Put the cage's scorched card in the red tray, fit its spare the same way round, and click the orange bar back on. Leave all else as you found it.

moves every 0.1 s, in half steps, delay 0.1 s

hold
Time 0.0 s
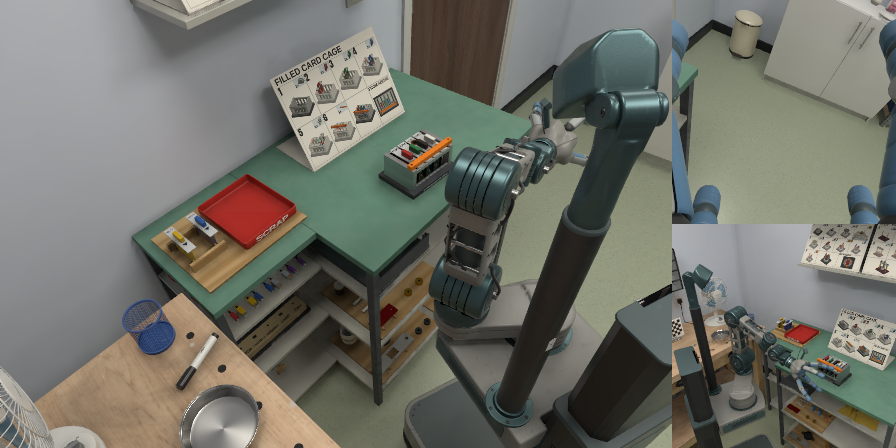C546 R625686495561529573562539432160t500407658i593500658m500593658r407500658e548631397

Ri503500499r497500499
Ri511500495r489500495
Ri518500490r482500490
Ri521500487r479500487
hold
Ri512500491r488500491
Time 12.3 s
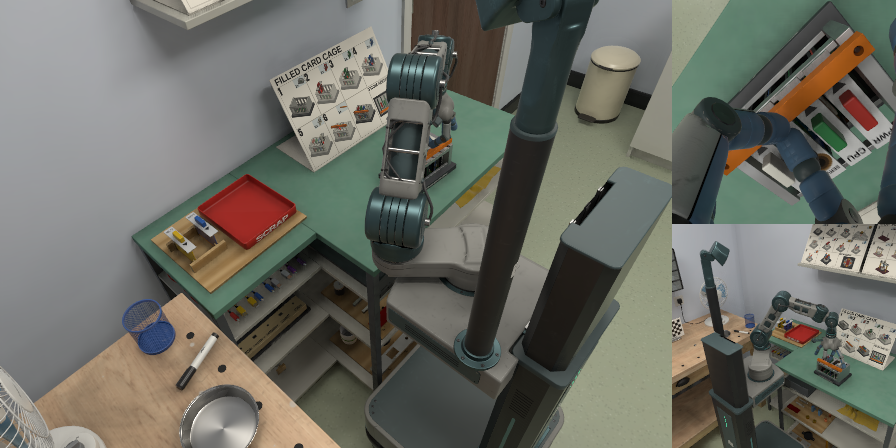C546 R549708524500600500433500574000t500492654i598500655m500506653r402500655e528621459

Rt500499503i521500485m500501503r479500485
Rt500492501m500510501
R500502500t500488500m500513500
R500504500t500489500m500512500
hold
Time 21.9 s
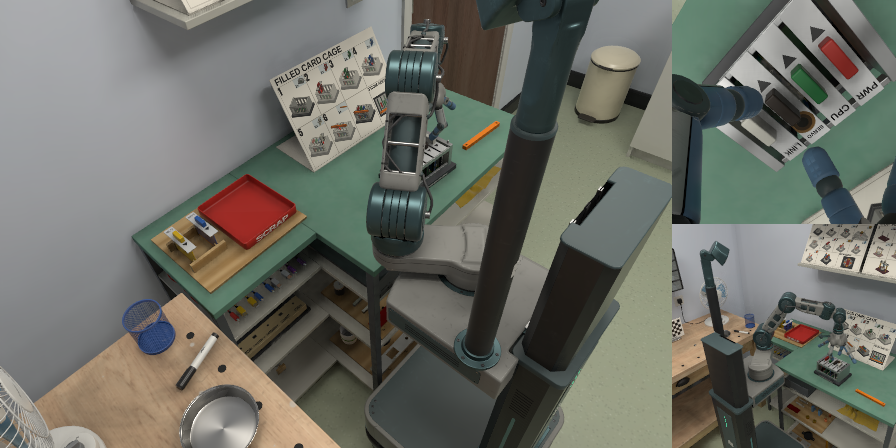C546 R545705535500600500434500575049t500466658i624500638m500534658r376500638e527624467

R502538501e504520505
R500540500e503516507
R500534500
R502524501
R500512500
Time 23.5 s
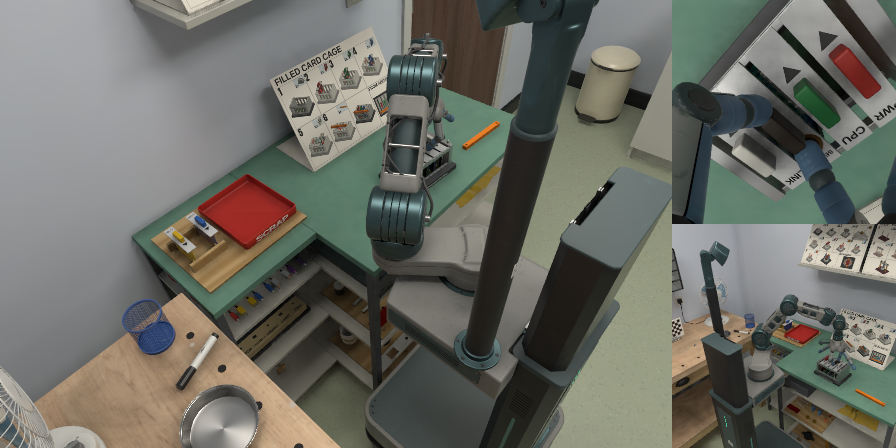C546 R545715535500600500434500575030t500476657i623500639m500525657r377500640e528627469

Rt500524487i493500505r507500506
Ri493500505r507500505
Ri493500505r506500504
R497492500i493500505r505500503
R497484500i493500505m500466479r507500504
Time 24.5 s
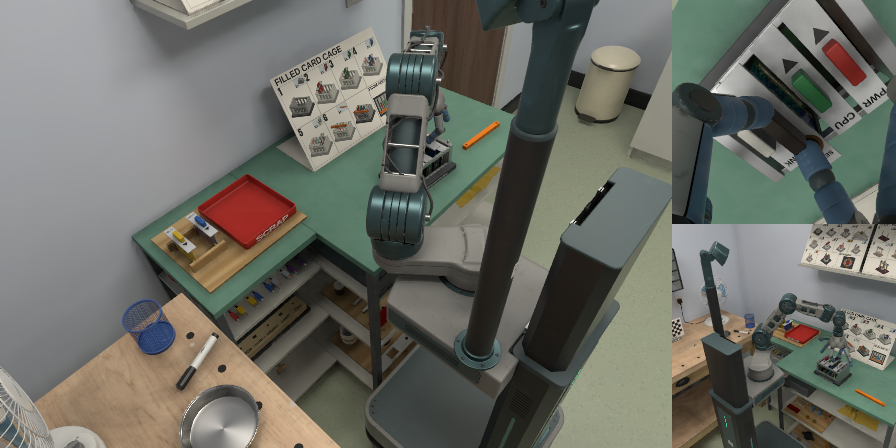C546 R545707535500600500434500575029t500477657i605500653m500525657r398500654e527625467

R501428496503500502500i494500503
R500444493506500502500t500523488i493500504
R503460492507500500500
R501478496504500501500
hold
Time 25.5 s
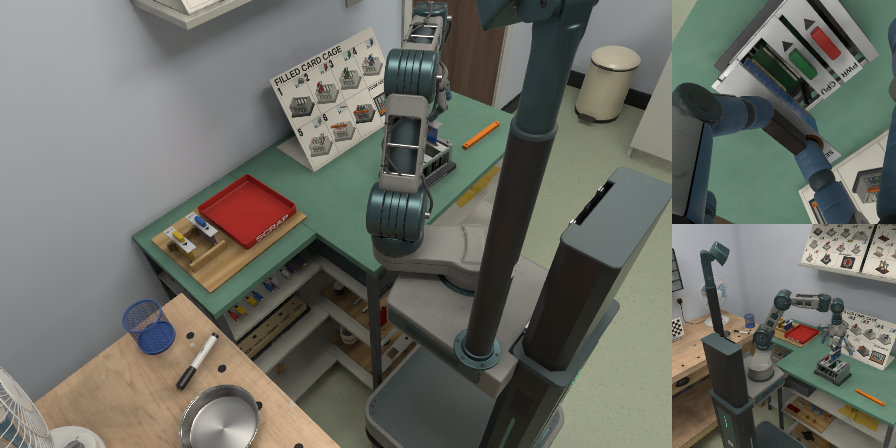C546 R544690534500600505433496574029t500477657i598500656m500525657r402500656e526620460

R419482477523478495500
R403484471531470495500
R394490469532464496500
R390496469523458499500
R389502470512452501500
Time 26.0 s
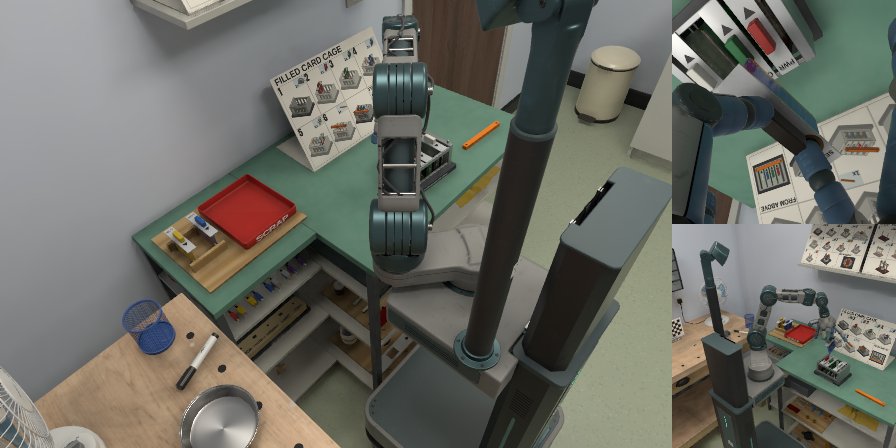C546 R523686528500596527418484556029t500477657i598500656m500525657r402500656e519615439

R391508474504448501500
R398510474500446500500
R404514473500446500500
R405516475502448501500
R407518476503448500500
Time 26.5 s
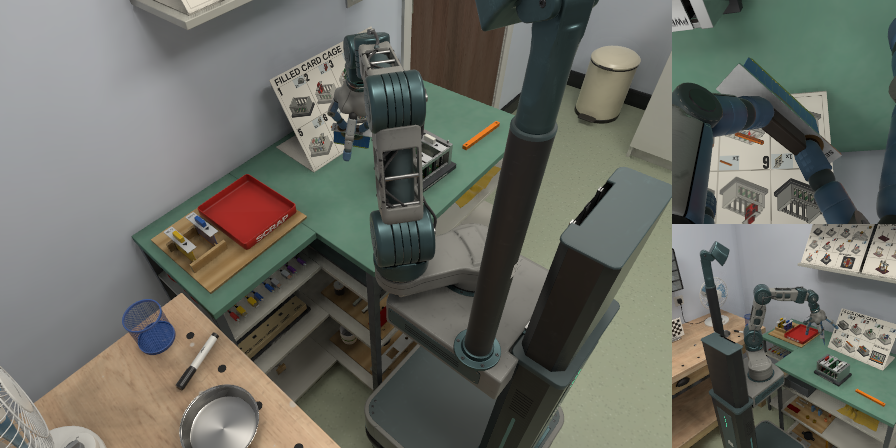C546 R494688521486595529402482512029t500477657i598500656m500525657r402500656e516614432

R410520475503448500500e487514511
R410522475504448498500i499500500m500465478r501500500
R409522472506448499500
R406524473508448499500
R402524472510448497500
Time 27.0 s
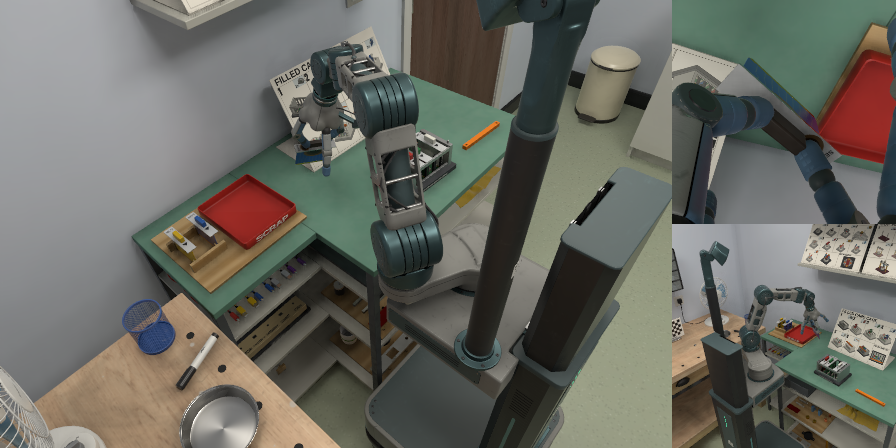C546 R469694514476594522408485464029t500477657i597500656m500525657r402500656e511617434

R397526469510448497500
R393530468511450495500
R390530469512452496500
R388528465512456496500
R392528465510466497500e447534506
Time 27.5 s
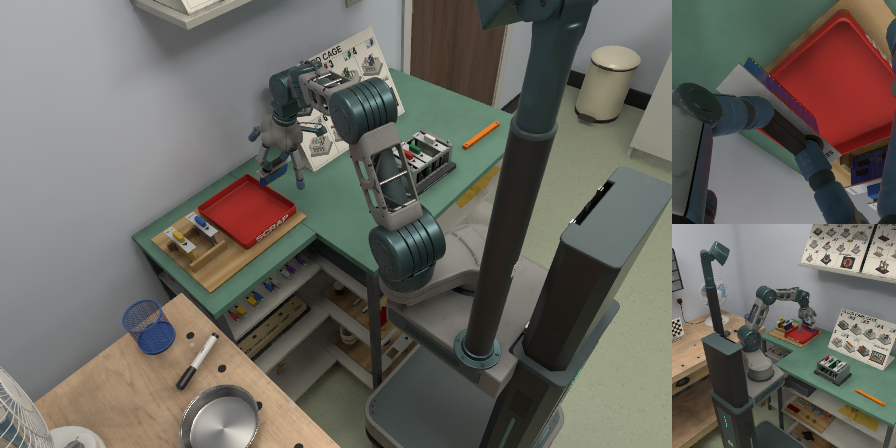C546 R441701506470594518434493425029t500477657i597500656m500525657r403500656e501622437

R402524469508474496500
R427516478506482499500
R455508488504490501500
R481502496
hold
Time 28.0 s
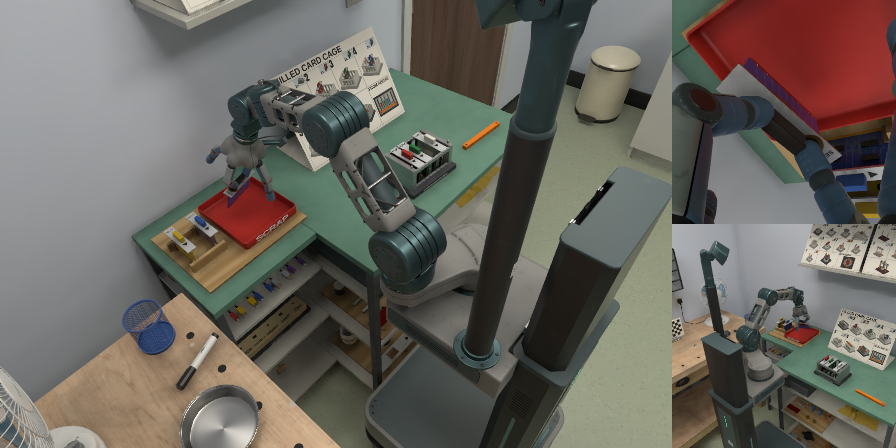C546 R419707499469594517452500412029t500477657i597500656m500525657r403500656e490628439

hold
R502500501
R500502500t500520490m500468480
R502516501t500516493m500473485r501500500
R503530502500502500500t500513495m500478488
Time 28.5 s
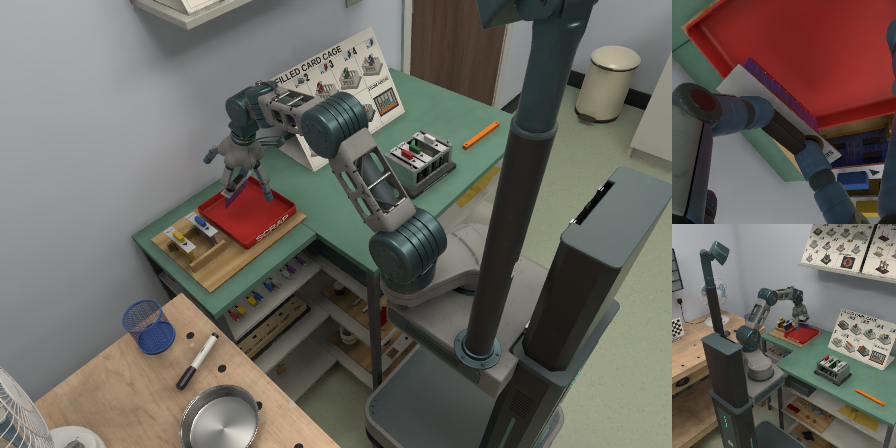C546 R418707498468593517452500412029t500476657i597500656m500525657r403500656e489629439

R504540505t500511496m500481490
R502542501t500510497m500483492
R504540498498500499500t500509497m500486493r499500500
R508532496498500496500t500509497m500487494
R519528491494500488500t500508497m500488495
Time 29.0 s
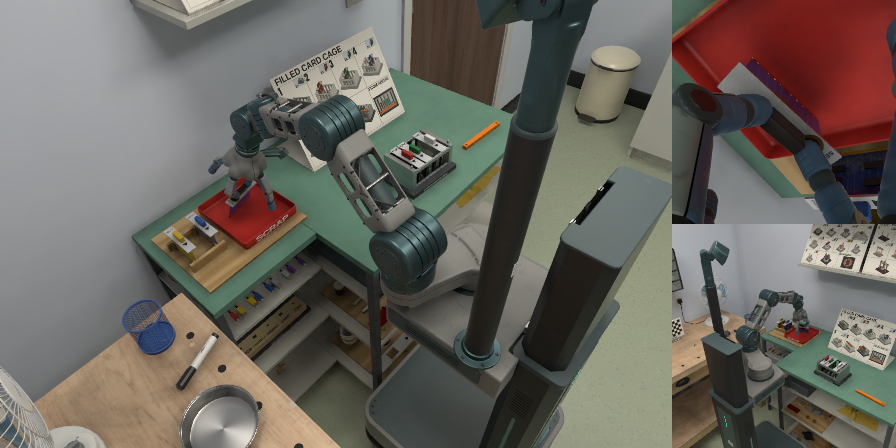C546 R419717499469594517452500412031t500475658i597500656m500524657r403500656e488631441

R529528484491500481500m500488495
R532532483489500477500t500507497m500488495
R530538485486500475500
R525544489486500475500
R520544489486500478500t500506498m500489495
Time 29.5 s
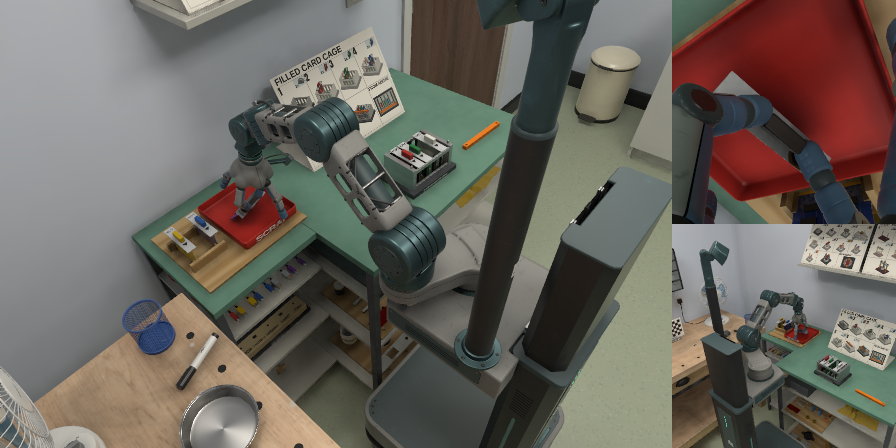C546 R426725495485598509452500412031t500476658i597500656m500525657r403500656e485634443

R513538492489500480500
R508528496492500484500
R504516498
Rt500505498m500493497
Rt500502499m500497499
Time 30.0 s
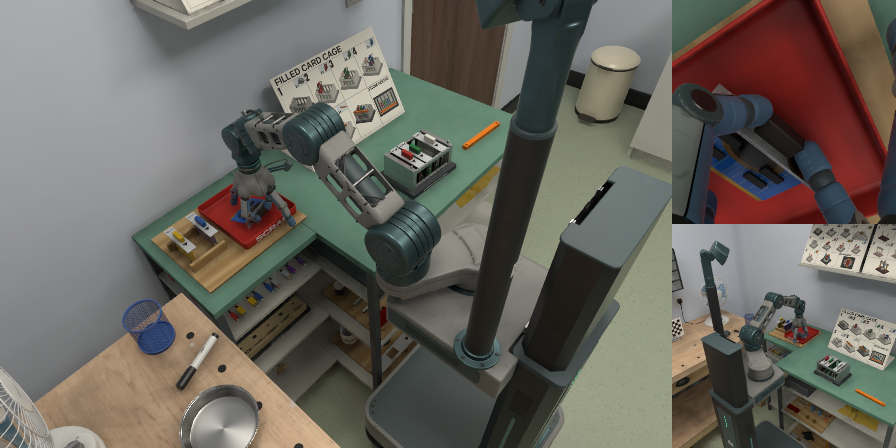C546 R430734493500600500452500412031t500475658i597500656m500525657r403500656e479639448

Rt500499500m500500499
Rt500497500m500502500
Rt500495500m500504500
Rt500491499i513500493m500508500r487500493
Rt500494499i518500490m500506500r485500492
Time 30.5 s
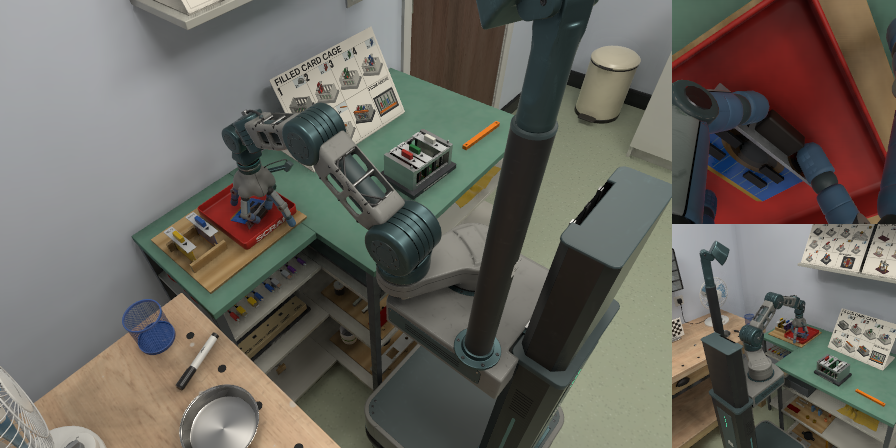C546 R430734493500600500452500412039t500471658i598500656m500529657r402500656e479639448

Ri520500487r485500491
R500496500i514500490r486500490
R500484500t500501500i510500492r488500490
R500470500500502500500i506500495r491500492e506496492
R500454500502506501500
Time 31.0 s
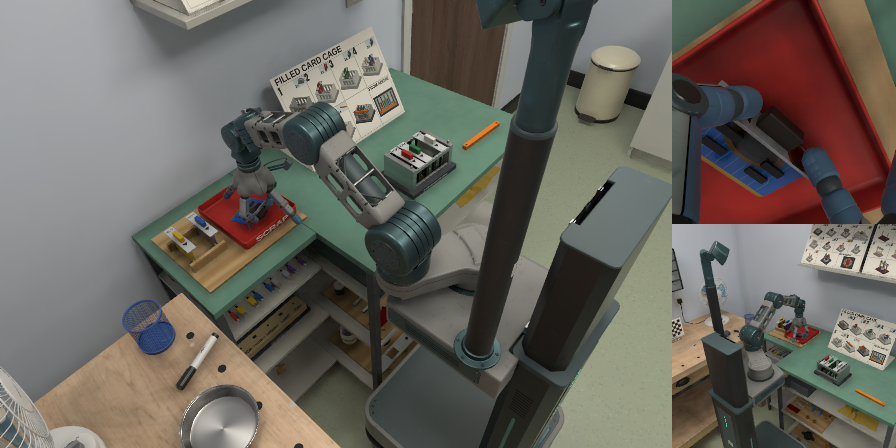C546 R430732493500600500452500412048t500466657i621500641m500534657r380500641e479639448

R497446498504512505500i502500498r497500498
R490448493507524510500r499500500
R484456488510534517500r499500500
R474464484511542523500
R473470483510546524500
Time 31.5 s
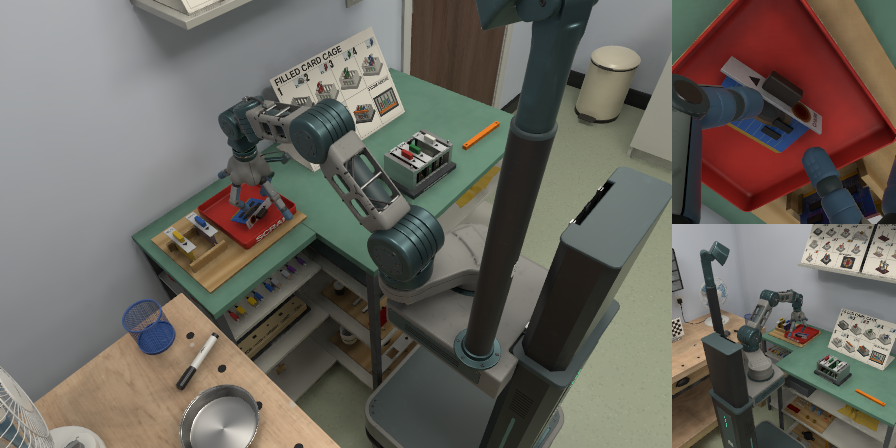C546 R427719491491599508435500424048t500467657i624500639m500534657r376500638e483633441

R473476483506546526500
R474480484503546527500
R474484484499546526500
R472486485495546524500
R473488483491546520500
